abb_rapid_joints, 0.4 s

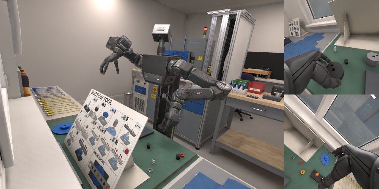R joints 116 11 -97 90 79 -81 80, 540 49 1150, 0 0 -100, 100 0 0, 81, tips 13 -10 103, 18 89 104, 3 89 105, -11 90 102, -24 88 86. L joints -38 68 20 130 29 -60 98, 418 387 905, 30 -31 -90, -66 -75 4, 33, tips 13 -9 104, 13 -70 105, 5 -38 53, -9 -36 47, -18 -35 43. Torso joints 735. Base. Camera 1001 812 1273, -67 -70 -27, -74 67 8
T_ROB_R: MoveAbsJ [115.5,11.4,-97.0,90.2,78.6,-80.9,80.4], vmax, fine, tool0;
T_ROB_R: g_MoveTo 80.6;
T_ROB_R: Set_thumb [12.5,-10.3,103.3];
T_ROB_R: Set_index [17.8,89.0,104.3];
T_ROB_R: Set_middle [3.3,89.5,105.3];
T_ROB_R: Set_ring [-10.6,89.9,102.2];
T_ROB_R: Set_little [-23.6,87.8,85.8];
T_ROB_L: MoveAbsJ [-37.6,67.5,19.7,130.3,28.8,-60.5,98.3], vmax, fine, tool0;
T_ROB_L: g_MoveTo 32.7;
T_ROB_L: Set_thumb [12.7,-8.8,104.4];
T_ROB_L: Set_index [12.7,-70.5,105.4];
T_ROB_L: Set_middle [5.2,-37.7,52.8];
T_ROB_L: Set_ring [-8.6,-36.2,46.9];
T_ROB_L: Set_little [-18.4,-35.0,42.7];
Set_torso [734.8];
Set_base [0.0,0.0,0.0];

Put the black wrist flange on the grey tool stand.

T_ROB_R: MoveAbsJ [115.4,11.5,-97.1,90.3,78.5,-80.9,80.5], vmax, fine, tool0;
T_ROB_L: MoveAbsJ [-43.8,73.2,30.0,130.0,48.8,-49.3,76.9], vmax, fine, tool0;
T_ROB_L: g_MoveTo 17.9;
T_ROB_L: Set_thumb [14.7,-42.6,95.5];
T_ROB_L: Set_index [15.6,-37.2,97.1];
T_ROB_L: Set_middle [5.2,-37.8,52.7];
T_ROB_L: Set_ring [-9.1,-35.7,46.5];
T_ROB_L: Set_little [-18.1,-34.9,42.7];
Set_torso [735.7];
Set_base [0.1,-0.1,0.0];
